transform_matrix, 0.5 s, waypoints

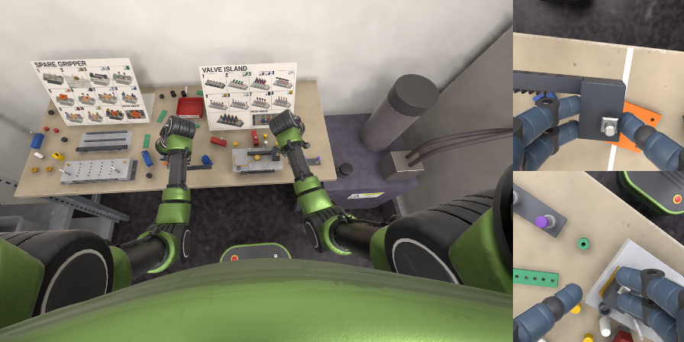R 538 -172 136, -5 2 -100, -62 78 5, 28, tips 0 -22 144, 12 23 145, -12 23 145. L 509 278 145, 1 1 -100, 0 100 1, 27, tips 0 24 145, 12 -21 146, -12 -21 146. Base. Head -4 67. Camera 93 -4 965, 39 -3 -92, -7 -100 0
right matrix: -0.781 -0.622 -0.055 0.538 -0.624 0.781 0.016 -0.172 0.033 0.046 -0.998 0.136; gripper: 0.028; thumb: 0.000 -0.022 0.144; index: 0.012 0.023 0.145; middle: -0.012 0.023 0.145
left matrix: -1.000 -0.002 0.005 0.509 -0.002 1.000 0.007 0.278 -0.005 0.007 -1.000 0.145; gripper: 0.027; thumb: 0.000 0.024 0.145; index: 0.012 -0.021 0.146; middle: -0.012 -0.021 0.146
base: 0.000 0.000 0.000
head: -0.072 1.164

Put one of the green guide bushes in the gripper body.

right matrix: -0.278 -0.961 0.001 0.536 -0.961 0.278 0.000 -0.200 0.000 -0.001 -1.000 0.074; gripper: 0.031; thumb: 0.000 -0.024 0.146; index: 0.012 0.023 0.147; middle: -0.012 0.024 0.147
left matrix: -1.000 -0.002 0.004 0.509 -0.002 1.000 0.005 0.278 -0.004 0.005 -1.000 0.146; gripper: 0.013; thumb: 0.000 -0.005 0.133; index: 0.012 0.005 0.133; middle: -0.012 0.006 0.135
